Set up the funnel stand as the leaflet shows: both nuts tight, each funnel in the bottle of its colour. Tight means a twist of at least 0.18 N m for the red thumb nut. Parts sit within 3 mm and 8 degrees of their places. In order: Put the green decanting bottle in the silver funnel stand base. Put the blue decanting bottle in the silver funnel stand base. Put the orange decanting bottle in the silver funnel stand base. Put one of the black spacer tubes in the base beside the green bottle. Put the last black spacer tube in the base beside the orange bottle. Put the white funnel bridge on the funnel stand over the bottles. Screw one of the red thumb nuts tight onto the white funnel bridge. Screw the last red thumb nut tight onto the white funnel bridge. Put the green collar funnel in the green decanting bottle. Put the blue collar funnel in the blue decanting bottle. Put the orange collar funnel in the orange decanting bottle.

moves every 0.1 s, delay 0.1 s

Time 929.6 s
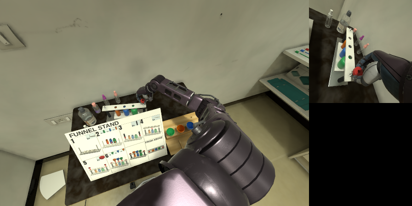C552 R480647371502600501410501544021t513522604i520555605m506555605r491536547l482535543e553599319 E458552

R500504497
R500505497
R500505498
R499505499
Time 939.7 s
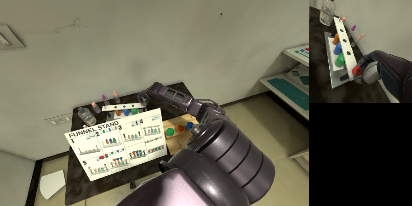C552 R481653371501600500427501569021t512522604i520557605m505555604r491535548l482535544e553602316 E458552

hold
R497499499500498500500t503504499i499498500
R496499498500493500500t500501500i500499500
R497499498500477499500t500498500i500502500m500502500
R498500498500460499500t501497500i500505500m500504500
R500500500500450500500t501496500i500505500m500505500
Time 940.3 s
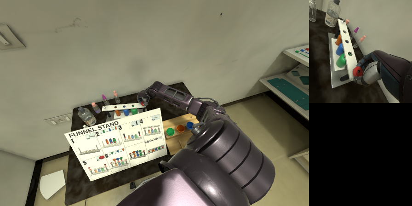C552 R481653370502600501415502552025t510520605i520558605m505556604r491535548l482535544e553597320 E458552

R500500501500448501500t502504500i500497500m500499501r500499506l500498506
R500499501500446501500t502509498i500496499m500498500r500499507
R498499499500446501500t501504500i500499500m500499501
R498498498500463501500t500505499i500498500m500499500
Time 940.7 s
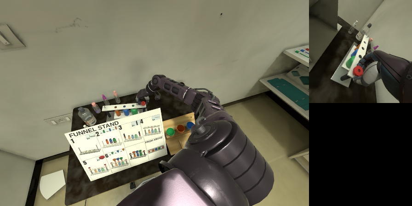C552 R481653370501600502401501483023t513522604i520559605m505557605r491534554l482533549e541594327 E458552

R498498498500486500500t500513497i499493499m500495498r500500498l501500499e487493507
R500499499500515499500t501523492i499489497m500490496l501500498
R500499499500539499500m500492497
R500499499500552499500t501520493i499491498m500494498r500500498l501500498
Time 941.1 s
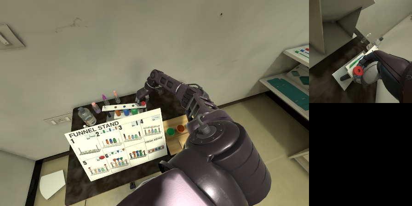C552 R481653370501600501403501476020t513523604i520557605m505555604r491534553l482533548e544593326 E458552

R499499498500555500500t501518494i498492498r500500498l501500498e534508481
R498499498500554501500t502516495i498493498m500495498r500500498e521519476
R497500498501553501500t502513497i499494499m500496499l500500499
R498499499501539501500t502506499i500498500m500498500
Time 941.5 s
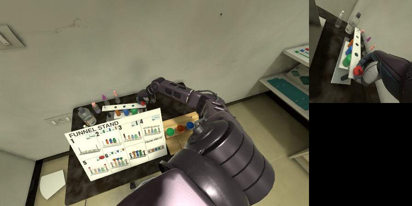C552 R481653370502600500412502547021t511523604i520557605m505555604r492534551l483533546e553599318 E458552

R498499499501517500500t501500500i501501500m500501500r500500501l500500501
R498500499500488500500t502499500i500503500m500503500
R498500499499465499500t502497500i500505500m500505500
R500500500499452499500t502496499m500506500r500500501l500500501
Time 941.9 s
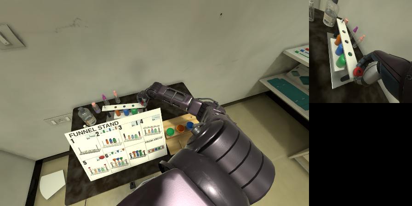C552 R480653370501600501421501562025t511520605i520558605m505557604r492534552l482533547e553600317 E458552

R501499501500448500500t502496499i500503500m500504500r500500502l500500501
R500499501500445501500t500501500i500496500m500496501r500500503l500500503
R499499499500444501500t500500501m500496500
R498498498499457501500m500496500
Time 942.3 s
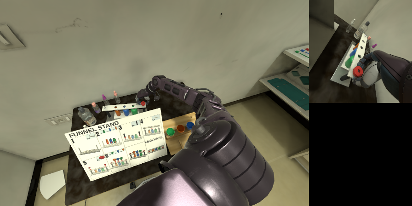C552 R481653370501600502400501498032t513516604i520561605m505561605r492533554l482533549e547595325 E458552

Rt500504500i500499500e479493510
R500499499500507499500t501512498i499496499m500496499r500500499l500500499
R502500499501533499500t501520495i499492498m500492497r500500497l501500498
R502500498500549499500t502523492i499489497m499490496
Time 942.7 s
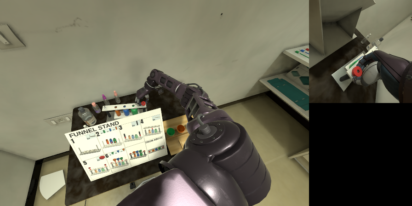C552 R481653370500600501406501466024t513520605i520557605m505556605r492534555l482533550e539593328 E458552

R500499497500554500500t503519493l501500498e538504483
R498499497500554501500t505517495i498488497r500500498l501500498e524514479
R497499497500554501500t505515496i498489497m500493498r500500498
R498498498501544501500t503509498i499495499m500497499r500500499l500500499
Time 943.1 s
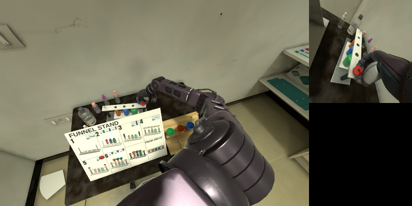C552 R481653370502600501406502534019t510523604i521556605m504553604r492533552l483533547e552595322 E458552

Rt501502499i500501500m500501500r500500501l500500501
R498499498501496500500t501499500i500503500m500503500
R498500498500471500500t502497500i500505500m500504500e499488511
R499500499500455500500i501505500m500504500
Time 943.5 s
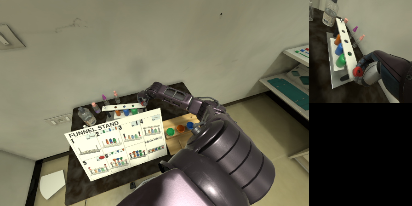C552 R481653370502600501423501564022t508521604i520557605m504555604r492533552l482533547e554600318 E458552

R500500501500449500500
R500499501500447500500t503501500i499500500m501502501r500500503l500500502
R499499500500446500500t503508499i498496500m501498500r500500502
R498498499500451501500t503516497i498492499m500493499r500501500l500501500
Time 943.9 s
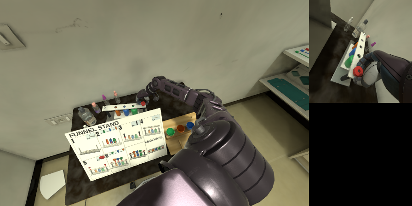C552 R481653370501600502400501494028t512519604i520561605m505559605r492533554l482533549e544595326 E458552

R498498498500471501500t500498501i500496501m500497501r500500501l500500501e473492513
R498498498500497500500t499504499i500498499m501500500r500500501
R500499498500526499500t500515496i500495499m500498499r500500499l500500499
R501499499500545499500t501519494i499495498m500495497r500500497
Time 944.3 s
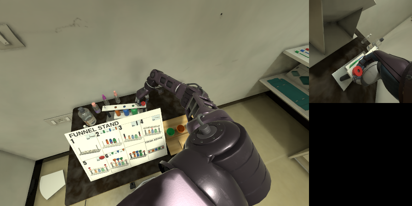C552 R481653370500600502407500463024t513520604i520557605m505556605r492534555l482533550e538592328 E458552

R500499498500554500500t501511497i499498499m500498499l501500498
R498499497500555501500t503511497i499496499m500497499r500500498l501500498e529514478
R497499497500556501500t503512497i499494499r500500498e514528471
R498498498500551501500t505516496i499494499m499495499r500500498l500500498
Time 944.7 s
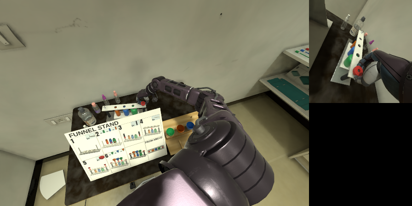C552 R481653370502600501407502537021t510522604i520557605m505555604r492534552l483533547e553598319 E458552

R498498499501532501500t506518495i499493499m500494498r500500498l500500498
Rt507517495i499494498r500500498
Rt507515496i500495498m500496498r500501498l500501498
Rt507513497i500497499m500497499
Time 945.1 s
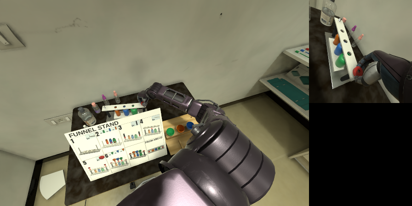C552 R481653370501600501428500569021t510522604i519557605m505555604r492533549l482533545e553602315 E458552

R499500499t506512497
Rm500498499r499501499l500501499
hold
hold
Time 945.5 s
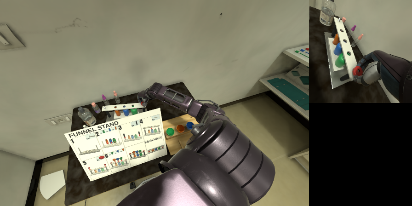C552 R481653370501600501427500569021t512522604i520557605m505555604r491535547l482535543e553602315 E458552

Rr500501499
R498499499500499500500t503506499i500498500m500499500r500501500
R497499499500497499500t500499500i500499500m500500501r500499500
R497500499499485499500t500498500i500502500m500502500r500499500
R498501499499467499500t500497500i500505500m500504500
R500500500499454499500t501498500i500504500m500504500
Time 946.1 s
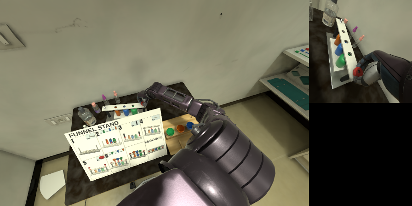C552 R480653370502600501419501558026t511519604i520558605m505557605r492535547l482535543e553599319 E458552

R501500501500449500500m500503500
R500499501500447500500t501501500i500496500m500497500r500499508l500498507
R499499499499445501500
R498498498499452501500i500496500e458490519
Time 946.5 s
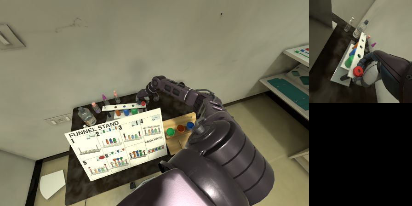C552 R481653370501600502400502493028t512518604i520559605m505558605r492533551l482533547e543595326 E458552

R498498498t501505500i500499500m500499500
R500498499500501500500t501513498i499495499m500496499r500501499l501500499
R501499499500529499500t502521494i499491498m500492497r500500497l501500498
R501499498500547499500t502522493i499490497m500492497
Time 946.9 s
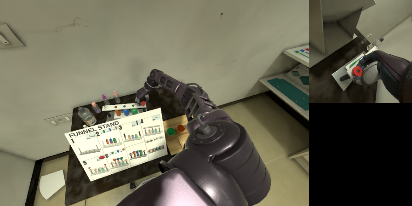C552 R481653370500600501405501469022t512521604i520557605m505555604r492534554l482533549e542593327 E458552

R500500497500554500500t503519494i499489497r500500498l501500498e539504483
R498499497501554501500t503516496i499491498m499493498r500500498l501500498e527514478
R498499497501554501500t504513497i499493499m499495499r500500498e514523475
R498499498501547501500t503509498i499496499m500497499l500500499
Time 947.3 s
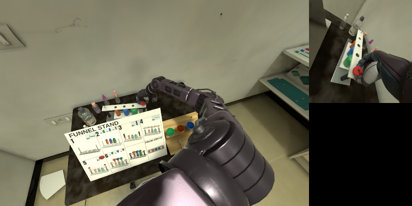C552 R481653370502600501408502539020t510522604i520555605m505554604r492534551l483533547e553598319 E458552

R498499499500528501500t502503500i500500499m501499500r500500501l500500501
R498500498500503500500t501499500i500502500m501502500
R498500498500476499500t502498500i500504500m500504500
R499500498500457499500t502496499i500506500m500506499r500500501
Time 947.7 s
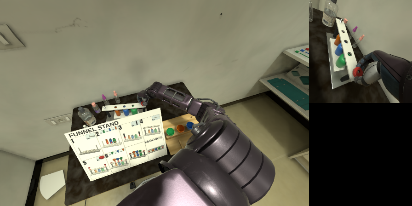C552 R480653370501600500421501562024t509520605i520557605m506556605r492534552l482533547e553599318 E458552

R501500501500449500500t503496500m500506500r500500502l500500501
R500499501500447501500t503504500i500496500m500497501r500500503l500500503
R499499500500446501500t502509499i499497500m500497500l500500502
R498498499500448501500t501505500i500497500m500497500
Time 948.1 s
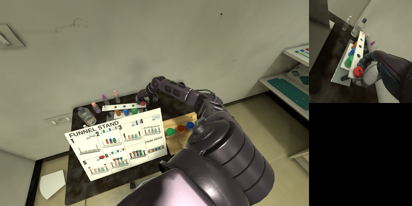C552 R481653370501600501400501498027t512519604i520559605m506559605r492533554l482533549e544595325 E458552

R498498499500467501500t500504499i500499500m500499499
R498498499500492500500t500513497i499495499m499495499r500501498l500500499e493494506
R500500499500521499500t501522493i499491498m499491497r500500497l500500498
R501500499500542499500t502523492i499491497m499491497l501500498
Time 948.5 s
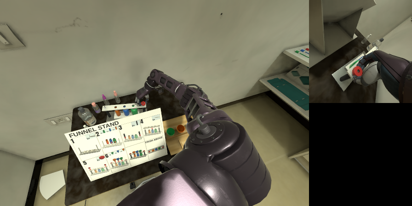C552 R481653370500600502406501465022t513522604i520557605m505555604r492534554l482533549e541593327 E458552

R500500498500553499500t502519494i499491498r500500498l501500498
R498499497500555500500m500494498r500500498l501500498e531511479
R498499497501555501500t504517495r500500498l500500498e518521475
R498500498501551501500t504513497i499494499m500496499
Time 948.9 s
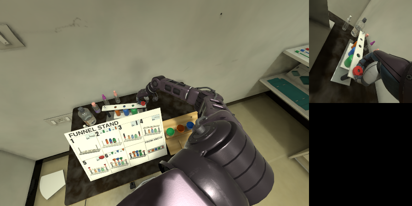C552 R481653370502600500406502534020t510523604i520556605m504554604r492534551l483533546e553597320 E458552

R498499499501533501500t502505499i500498499m500498499r500501500l500500501
R498499499501511500500t501500500i500501500m500501500r500500501
R498500499500483499500t502498500i500504500m500503500
R499500499500461499500t502496500i500506500m500505500
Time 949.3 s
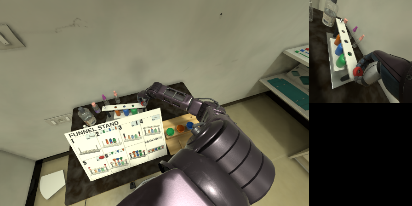C552 R481653370501600500425500566022t509521604i520556605m504555604r492534551l482533547e553601317 E458552

R500500500500450499500t503495500m500506500r500500502l500500501
R500500501500448500500t503501500i500499500m501500501r500500504l500500503
R500499500500446501500t502505500i500496500m501497501
R499499499500446501500t501506500
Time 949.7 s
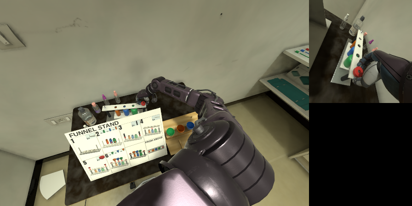C552 R481653370502600501401502513031t512517604i520561605m505560605r492534553l482533548e549595323 E458552

R499498499500460501500t500502500m500499500
R499498499500483500500t500507499i499498500m500497499e483493509
R500499499500513499500t501516495i499494498m500493497r500500498l500500498
R500500499500537499500t501519494i499493498m500492497
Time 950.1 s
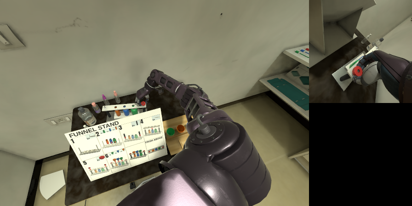C552 R481653370499600502408500461024t513520605i520558605m505557605r492534555l482533550e538593328 E458552

R500500498500551499500t502518495i499491498r500500497l501500498
R499499497500555500500t503518495m499493498l501500498e535507482
R498499497500554501500r500500498e523518477
R497499497500553501500t504516495i499492498m500494498r499500498l500500498
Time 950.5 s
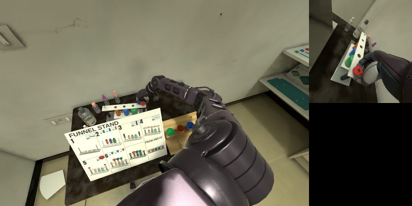C552 R481653370503600501402502520020t511523604i520557605m505554604r492534552l483533547e550594324 E458552

R498499498501541501500t504513497i499495499m500497499r499500498l500500498
R498499499501522501500t505511497i499496499m501498499r500500498
R497499499501507500500t506509498i499497499r500501498l500501498
Rt506508498i500498499m500499499
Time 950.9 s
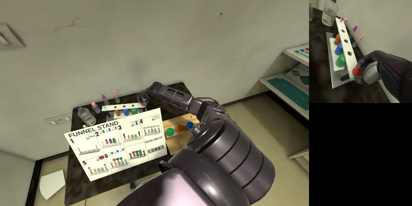C552 R481653370501600500427501569021t510522604i520556605m505554604r492533550l482533545e553601317 E458552

Rm500499500
R499500499500500500500i500498500r500501499l500501499
hold
hold
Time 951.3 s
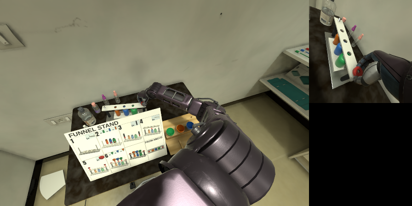C552 R481653370501600500427501569022t512521604i520557605m505555605r492535548l482535543e553601317 E458552

hold
R498499499500498499500t504507499r500501500
R498499499500493499500t501503500i500499500m500499500
R497500498500477500500t500499500i500501500m500501500r500499500
R498501498500461500500t500497500i500503500m500503500r500499500
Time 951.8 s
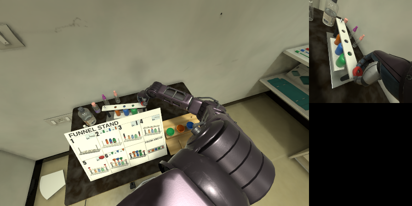C552 R481653370502600500423501564023t512520605i520557605m505555605r492536548l482535543e553600317 E458552

R500500500500452499500t501496500i500505500m500505500
R501499502500448500500t501502500i500499500m500499500r500499504l500499503
R499499501500446501500t501508499i500496500m500497500r500499507l500498507
R498499499500446501500t501503500i500499500m500499500r500499507
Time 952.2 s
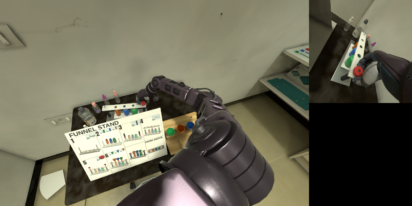C552 R481653370501600501400501495024t512520604i520558605m505556605r492534552l482533546e546594325 E458552

R498498498500460501500t501505499i500498499m500499499e464492515
R499498498500483500500t500513497i499494498m500495498r500501499l501500499
R500499499500513499500t501522494i499490498m500491497r500500497
R500499499500537499500t501522493i499491498
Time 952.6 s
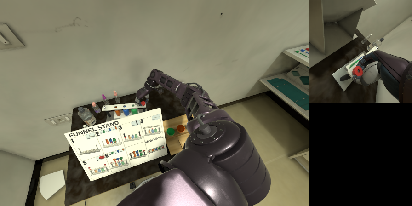C552 R481653370500600501405501468021t514522604i520556605m505554604r492534554l482533548e540592328 E458552

R500499499500551499500t501517495i499492498m500495498r500500498l501500498
R499500498500555500500t501515495i499493498r500500498e535506482
R498500497501555501500t501514496i499494498m500495498r500500498l500500498e522520475
R498499498501554501500t502511497i499495499m500496499e508529472
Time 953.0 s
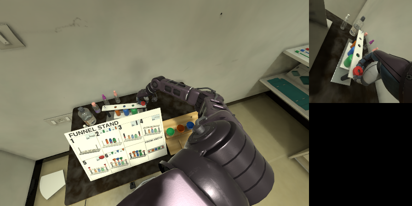C552 R481653370502600501404502529021t512522604i521556605m505554604r492533551l483533547e551594324 E458552

R499499499501540501500t502506499i499498500m500498500
R498499499500517501500t502500500i500501500m500501500r500500501l500500501
R498500499500488500500t502498500i500503500m500502500
R499500499500465499500t502497500i500505500m500504500
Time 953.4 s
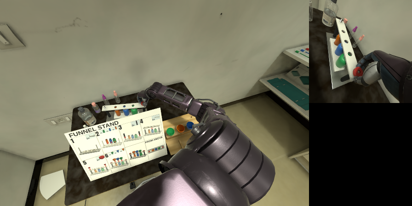C552 R480653370501600501421500562025t511519605i520557605m505556604r492533551l482533546e553601317 E458552

R501500500500452499500t502496500i500505500m500506500r500500501l500500501
R501499501500448500500i500504500r500500502l500500501
R500499500500446500500t500504499i500499500m500499500r499501504l500500503
R499499499499445500500t500513498i499494500m500494500r499501502l500500502
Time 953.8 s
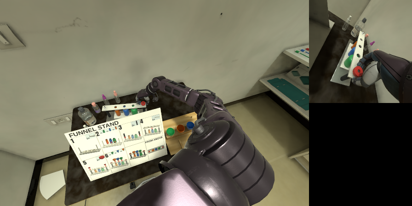C552 R481653370502600502400501507033t513516604i520562605m505561604r492533553l482533548e550595323 E458552

R498498498499457501500t500505500i500496500m500496500r500500502l500500502
R498498498t500499501i500496501m500497501r500500501e479493510
R499499498500506500500t500507498i500498499m500499499r500500499e508497500
R501500499500533499500t501517495i499494498m500495498r500500498l501500498
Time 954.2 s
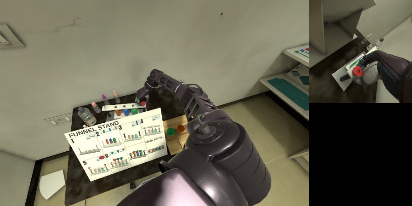C552 R481653370500600502406500466024t513520605i520557605m505556605r492534555l482533550e539593328 E458552

R502500499500549499500t501521493i499492497m500493497r500500497
R500499497500555500500t502518495e538505482
R498499497500555501500t503518494i498489497m499492497r500500498l501500498e525516477
R497499497500554501500t505517495r500500498
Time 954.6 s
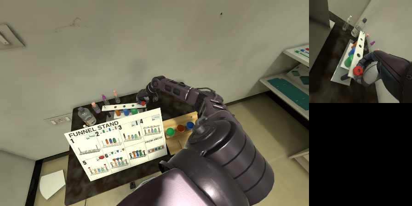C552 R481653370502600501403502525020t511523604i520557605m505555604r492534553l483533548e550594324 E458552

R498499498501544501500t503510498i499495499m500496499r500500499l500500499
R498499499t501501500i501500500m501500500r500500501l500500501
R498499499500497500500t501499500i501503500m501503500
R499500499500471499500t502497500i500505500m501504500l500500501e499488511
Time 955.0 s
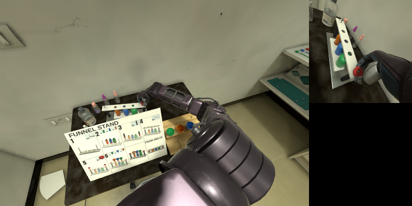C552 R481653370501600500423501564023t509520604i521557605m505556604r492534552l483533547e554600317 E458552

R500500499500455499500m500504500
R500500500500449500500i500502500
R500499501500447500500t502504501i500496501m500497501r500500503l500500502
R499499500500445501500i500497501m500497501
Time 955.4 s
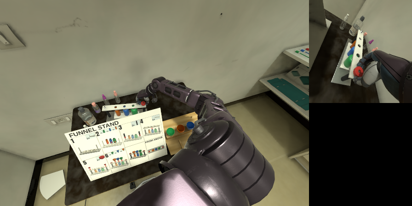C552 R481653370502600501400502504027t511519604i520560605m505559605r492533553l482533548e548595324 E458552

R498498499500450501500i499496500m500496500
R498498499500471501500t501505498i499498499m500499499e473491513
R499499499500498500500t500512496i499496498m500497498r500500498l500501498
R500500499500526499500t500513496i500496499m500497499l501500498
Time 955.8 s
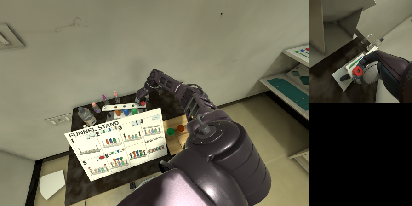C552 R481653370500600502407500464023t513521604i520557605m505556604r492534555l482533549e539593328 E458552

R500499498500545499500t500512497r500500497l501500498
R499499497500554499500t502512497i499494499m500497499l501500498
R498499497500555500500t503513497m499496499r500500498l500500498e529512479
R498499497500554501500t504514496i499493498m499495498r500500498l500500498e515522476
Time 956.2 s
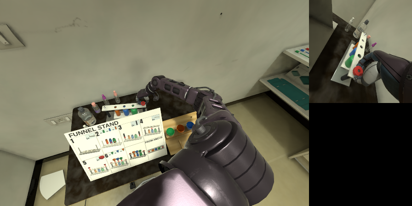C552 R481653370503600501402502520021t511522604i520556605m505555604r492533552l483533547e549593324 E458552

R498499498501549501500t505515496r500500498l500500498
R498499499501531501500t506514497i499495499m500497499r500500498
R498499499501514500500t506513497i499496499r500500498l500501498
hold
